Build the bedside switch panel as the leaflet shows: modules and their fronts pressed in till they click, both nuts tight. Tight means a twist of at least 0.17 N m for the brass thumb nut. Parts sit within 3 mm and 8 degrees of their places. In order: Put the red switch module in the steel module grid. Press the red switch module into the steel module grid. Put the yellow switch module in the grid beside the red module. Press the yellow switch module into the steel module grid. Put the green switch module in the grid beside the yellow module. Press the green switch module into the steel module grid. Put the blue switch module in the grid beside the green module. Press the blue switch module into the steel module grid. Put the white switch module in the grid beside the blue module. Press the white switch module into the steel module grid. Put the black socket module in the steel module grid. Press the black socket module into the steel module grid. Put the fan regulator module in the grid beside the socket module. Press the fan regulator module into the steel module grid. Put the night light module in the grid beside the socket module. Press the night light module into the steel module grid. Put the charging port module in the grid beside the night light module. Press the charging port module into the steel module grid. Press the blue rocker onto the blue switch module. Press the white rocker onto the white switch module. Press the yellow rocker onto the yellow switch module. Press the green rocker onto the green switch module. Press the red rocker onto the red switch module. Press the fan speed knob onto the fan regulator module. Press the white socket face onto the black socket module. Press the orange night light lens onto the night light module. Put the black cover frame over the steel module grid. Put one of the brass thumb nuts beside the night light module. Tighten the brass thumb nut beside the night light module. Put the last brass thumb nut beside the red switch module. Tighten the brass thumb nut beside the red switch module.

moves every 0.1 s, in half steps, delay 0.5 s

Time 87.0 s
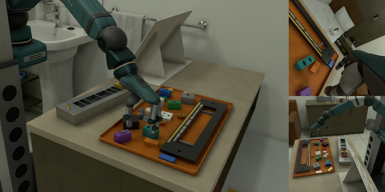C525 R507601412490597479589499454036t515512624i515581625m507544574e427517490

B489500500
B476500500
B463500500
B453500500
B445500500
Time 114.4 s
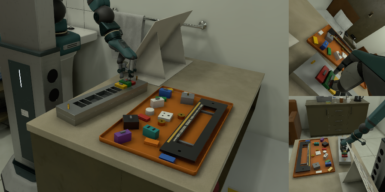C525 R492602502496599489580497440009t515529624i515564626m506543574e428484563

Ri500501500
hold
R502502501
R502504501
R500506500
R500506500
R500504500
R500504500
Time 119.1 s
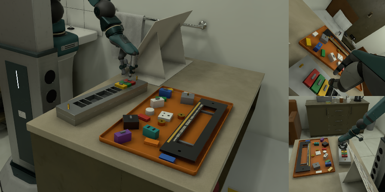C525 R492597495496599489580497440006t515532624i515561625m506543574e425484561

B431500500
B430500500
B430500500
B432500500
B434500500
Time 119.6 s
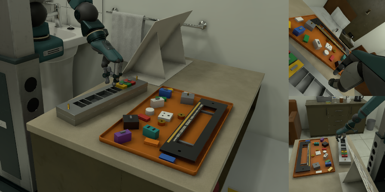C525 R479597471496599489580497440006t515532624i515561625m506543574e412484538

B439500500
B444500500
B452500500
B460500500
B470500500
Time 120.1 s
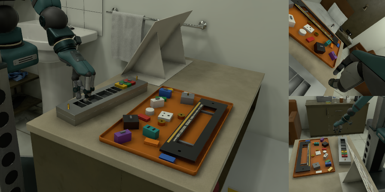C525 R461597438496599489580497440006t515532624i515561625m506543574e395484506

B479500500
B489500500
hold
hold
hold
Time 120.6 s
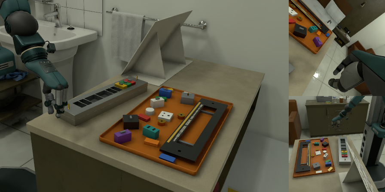C525 R449597415496599489580497440006t515532624i515561625m506543574e381484481

hold
R502500501t500492500i500508500
R505500504t500480500i500520500
R508500508501500498500t500479500i500521500
R513498510503500499500t500486500
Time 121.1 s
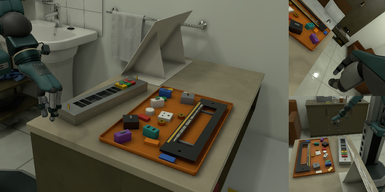C525 R447597412496599489580497440006t515532624i515561625m506543574e379484476

R516500513503498499500
R520502515503498499500
R522504520503498499500
R527502524503498497500
R529500528503498497500
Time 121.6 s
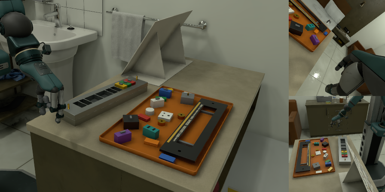C525 R448597413497599490580496440034t515513624i515581625m506544574e379484477

R532498531505498498500
R538498534505498498500
R543500536506496496500
R547500537506496496500
R548500540506496496500
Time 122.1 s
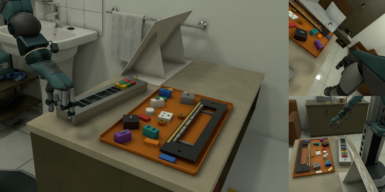C525 R453597417498600492581497441039t515510624i515584625m506544574e381484477

R551500543506496496500
R553500544508496497500
R554500547508496497500
R555498549506496496500
R557498550507496494500
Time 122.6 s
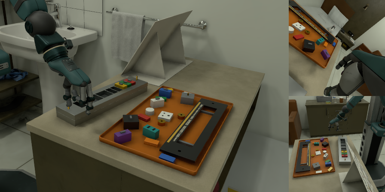C525 R463597426501600497582498443039t515510624i515584625m506544574e385485479

R559498551508496497500
R561500550508496497500
R564500549506496496500
R561502550506496496500
R561502552506496496500
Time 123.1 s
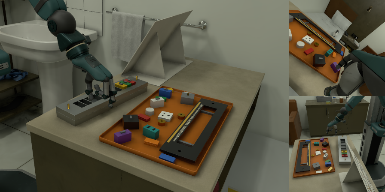C525 R479597439504600504584499446039t515510624i515584625m506544574e391487481

R555502554506496496500
R552500557506496496500
R551500559506496496500
R551504559506496496500
R547504559506496496500
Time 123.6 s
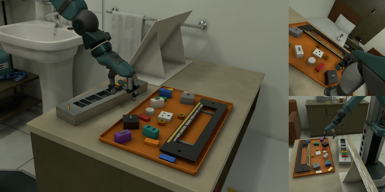C525 R495597452506599510586500449039t515510624i515584625m506544574e399491483

R542504559506496496500
R539502556506496496500
R539504556505496498500
R540504554505496498500
R539506551503496497500
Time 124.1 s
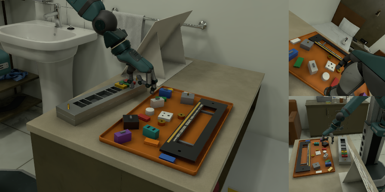C525 R509597467508598516588500453039t515510624i515584625m506544574e406496487

R536506548503496497500
R533508545503496497500
R530508541503498497500
R527510540503498497500
R525510534503500497500
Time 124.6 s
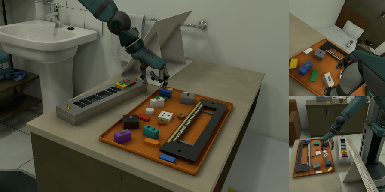C525 R518598480509598520590501456039t515510624i515584625m506544574e412500491

R522512531503500497500
R517512527503500497500
R512512523503500499500
R507508518503500499500
R504508517
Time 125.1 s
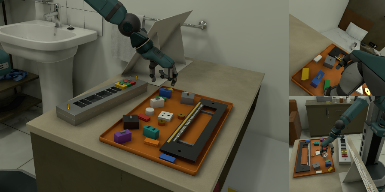C525 R527601492511597524591500458039t515510624i515584625m506544574e418505495

R502506512
R501504507501500498500
hold
hold
hold
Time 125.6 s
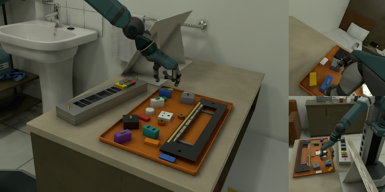C525 R531604498512596526591500458039t515510624i515584625m506544574e421509497

R498504499
R498512499
R496520498502502501500
R496526498
R497530497
R499530497
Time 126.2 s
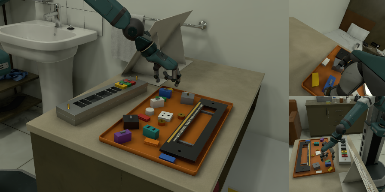C525 R531604500513595527591500458039t515510624i515584625m506544574e421510498

R500522500
R500514500
R500508500
hold
hold
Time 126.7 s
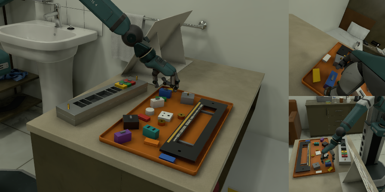C525 R530611499512595527591500458039t515510624i515584625m506544574e423512498

hold
Rt500507500i500495500
hold
Rt500506500i500495500
Rt500504500i500495500
Rt500503500i500495500
Rt500503500i500495500
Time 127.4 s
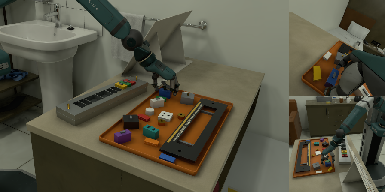C525 R531613499513595527591500458039t515510624i515584625m506544574e424514498

Rt500499500i499500500
Rt501507499i501493499m500500499
Rt501515497i501486497m500500497
Rt501520496i502481496
Rm500500497
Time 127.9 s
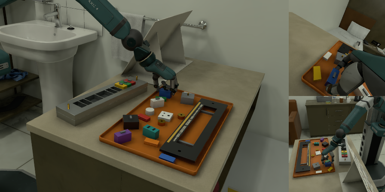C525 R531613499513595527591500458027t515518624i515576625m506543574e424514498

Rt501520496i502481496m500500497
Rt502520496m500500497
Rm500500497
hold
R500496500m500500497
R500492500
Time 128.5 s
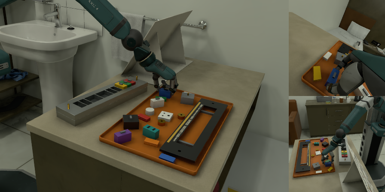C525 R531613499513595527591500458024t515519624i515574625m506544570e424514498

R500484500m500500497
R500474500
R498462499
R496450498t501519496m500501499
R486448492500502500500
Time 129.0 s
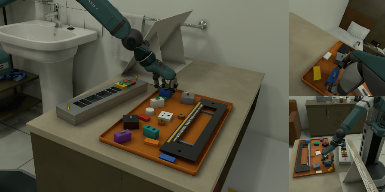C525 R531613499513595527591500458024t515520624i515574625m506544566e424513498

R473454477500504500500
R456466466500506500500
R441478460499508502500
R430488455499508502500
R426492453499508502500
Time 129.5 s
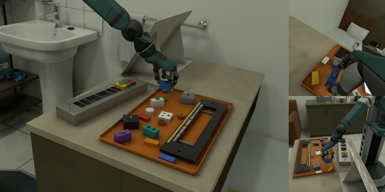C525 R530604499513595527590500457024t515520624i515574625m506544563e421509498

R424494455499510502500
R418496458499510502500
R415498464499508502500
R416502468499508502500
R419502472499508502500
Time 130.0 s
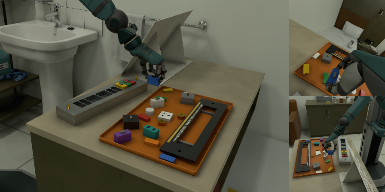C525 R516597489515595526588500452025t515520624i515574625m506545563e411498495

R423500476499508502500
R430498481499506502500
R439500485499506502500
R449502487499506502500
R457502488
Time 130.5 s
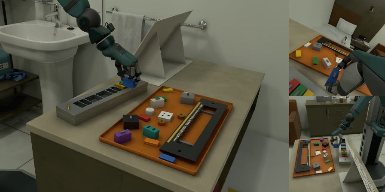C525 R494596479516595525583500445025t515520624i515574625m506545563e397488493

R466500492500502500500
R478498495500502500500
hold
R496500498
hold
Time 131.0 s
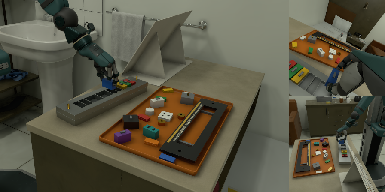C525 R478596475518596524580500440025t515520624i515574625m506545563e386483493

hold
hold
B504500500
B515500500
B527500500
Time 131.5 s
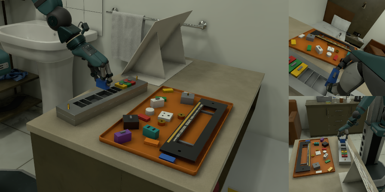C525 R474596474518596523579500439025t515520624i515574625m506545563e383481493

B530500500
B520500500
hold
R498498495
hold
hold
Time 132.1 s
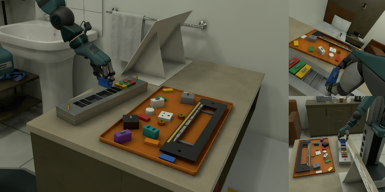C525 R476596479518596523579500439025t515520624i515574625m506545563e385481498

hold
hold
hold
hold
R499506502
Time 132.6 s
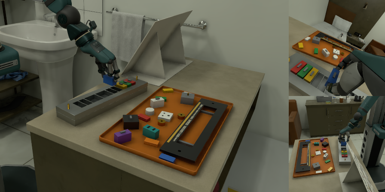C525 R479596483518596523579500439025t515520624i515574625m506545563e388481502

R499514506
R502524510503500499500
R504528510
R504524510503500499500
R503518508
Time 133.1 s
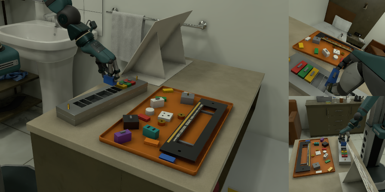C525 R479596483518596523579500439025t515520624i515574625m506545563e388481502

R500510504
hold
hold
hold
hold
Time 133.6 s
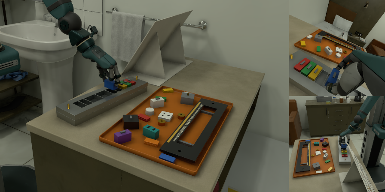C525 R479602486518595525579501439025t515520624i515574625m506545563e392483502

R503500499
R503502499
R503504499
R503502499
R503502499
hold
R500504500
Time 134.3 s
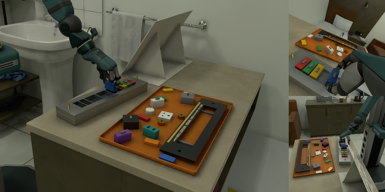C525 R480603486518595525579501439025t515520624i515574625m506545563e394484502

R500504500
R501504498
R501504498
R500504500
R500506500
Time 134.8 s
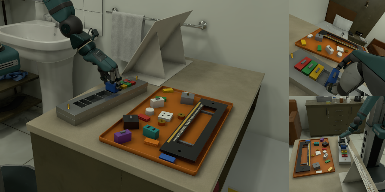C525 R480604486518595525579501439025t515520624i515574625m506545563e395484501

Rt500520496i503481496
R500500500
hold
hold
hold
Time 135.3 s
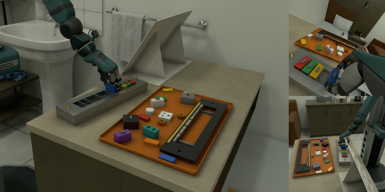C525 R480605486518595525579501439025t515520624i515573625m506545563e395485501

hold
hold
R500498500
R499496502
R501496503
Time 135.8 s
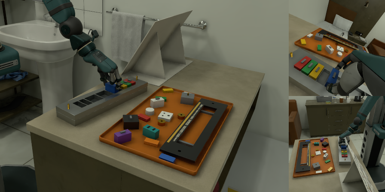C525 R480605486518595525579501439025t514519624i516573625m506545563e395485501

Rt503519496
R500498500
R500498500
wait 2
R496500498503506497500
R494498498507510494500
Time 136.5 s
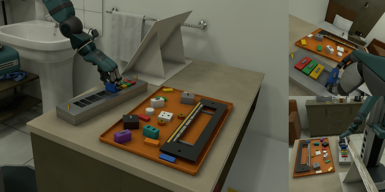C525 R480604486518595525579501439025t513520624i516574625m506545563e395484501

Rt504520495i501481495
R499500497
hold
hold
hold
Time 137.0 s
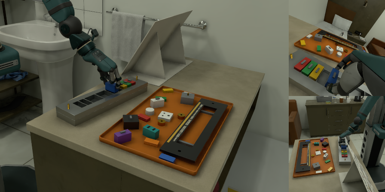C525 R480604486520594526578501437025t514520624i516574625m506545563e394484501

R501500503497496501500
R501500503494492504500t501519496
hold
R500500500499498502500
hold
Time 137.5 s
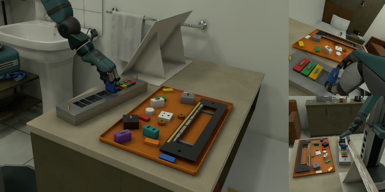C525 R480604486522594527576501435025t516520624i515574625m506545563e394484501

hold
hold
R500500500497498501500
R500500500497494503500
R501500503
R501502503
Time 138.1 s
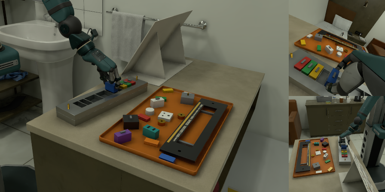C525 R480604486519595525579501438025t516519624i515573625m506545563e394484501

R500504500
R500504500
R500504500
hold
R500504500t500520496
R500506500
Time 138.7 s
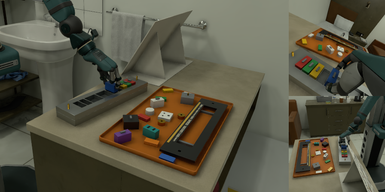C525 R480604486517596524580501440025t516519624i515573625m506545563e395484501

R500508500
hold
R498504499
R500506500
R500506500
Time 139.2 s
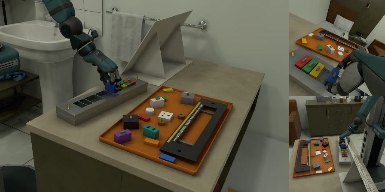C525 R480605486517596524580501440025t516520624i515574625m506545563e395485501

R500506500
R499506502
R499506502
R497506501
R500506500
